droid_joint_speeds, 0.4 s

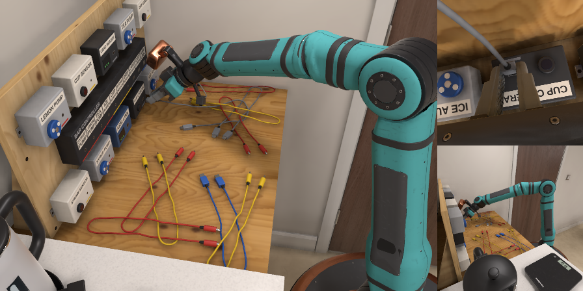R joints 58 9 104 54 35 -74, 569 -624 56, 72 -28 -63, 36 93 0, 16. Camera 555 428 738, -13 -75 -65, -98 18 -1

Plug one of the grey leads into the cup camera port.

[-0.01, 0.00, -0.01, -0.01, 0.00, 0.01, 1.00]
